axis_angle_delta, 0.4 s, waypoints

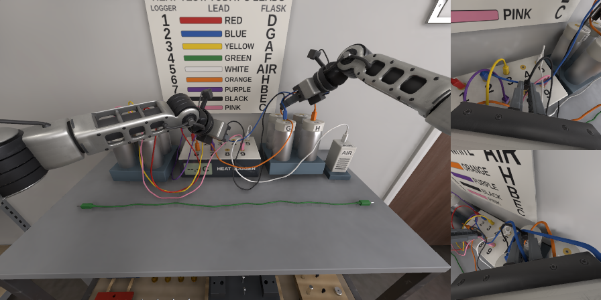R 694 -234 1024, 59 48 -65, 63 -77 0, 11. L 635 -21 933, 61 -46 -64, -60 -80 0, 11. Base. Head -3 31. Camera 128 -4 1192, 85 -4 -52, -4 -100 0

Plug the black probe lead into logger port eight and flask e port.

right position: 0.6 0.1 0.0; rotation: 0.12 -0.48 -0.87 1.1; gripper: 0.0
left position: 0.1 0.0 -0.1; rotation: -0.24 0.97 0.08 0.1; gripper: 0.0
base: 0.0 0.0 0.0
head: 0.2 0.1
